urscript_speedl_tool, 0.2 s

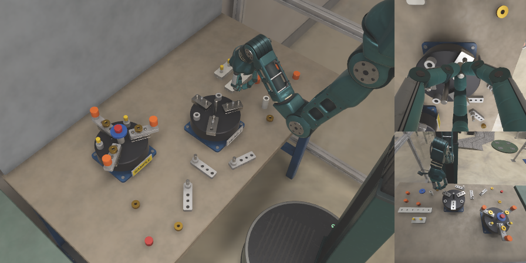R 164 1042 992, 0 100 0, 34 1 -94, 4, tips 0 -9 151, 9 5 152, -10 5 152. Camera 1221, 1 80 60, 100 -1 0

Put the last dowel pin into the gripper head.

speedl(in_tool([-0.110, 0.127, 0.000, -0.02, 0.03, -0.35]), a=5)
rq_move(255)
set_thumb([0.000, 0.000, 0.000])
set_index([0.000, 0.000, 0.000])
set_middle([0.000, 0.000, 0.000])
